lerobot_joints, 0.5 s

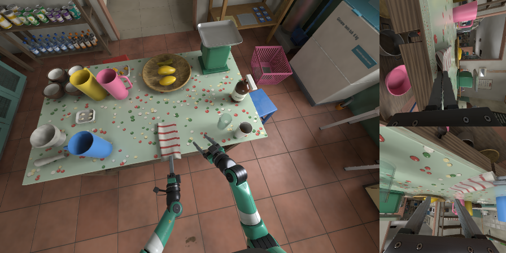R joints -4 -8 109 22 -47 -26, 413 -100 886, 77 34 -54, -40 92 0, 60. L joints -42 -10 72 -100 -38 25, 364 74 799, 96 -4 -27, 27 -1 96, 3. Torso joints 314. Base. Camera 255 -11 1525, 36 -7 -93, -19 -98 0
{"right_j1.pos": -4.4, "right_j2.pos": -8.5, "right_j3.pos": 109.2, "right_j4.pos": 22.4, "right_j5.pos": -47.0, "right_j6.pos": -26.4, "right_grip.pos": 75, "left_j1.pos": -41.8, "left_j2.pos": -9.6, "left_j3.pos": 71.5, "left_j4.pos": -100.0, "left_j5.pos": -38.4, "left_j6.pos": 25.4, "left_grip.pos": 3, "t1.pos": 314.0, "forward.pos": 0.0, "left.pos": 0.0, "turn_left.pos": 0.0}

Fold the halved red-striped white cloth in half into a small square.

{"right_j1.pos": -4.5, "right_j2.pos": -8.5, "right_j3.pos": 109.2, "right_j4.pos": 22.4, "right_j5.pos": -47.0, "right_j6.pos": -26.4, "right_grip.pos": 75, "left_j1.pos": -48.2, "left_j2.pos": -23.2, "left_j3.pos": 107.3, "left_j4.pos": -76.8, "left_j5.pos": -44.2, "left_j6.pos": -5.4, "left_grip.pos": 0, "t1.pos": 314.1, "forward.pos": 0.0, "left.pos": 0.0, "turn_left.pos": 0.0}
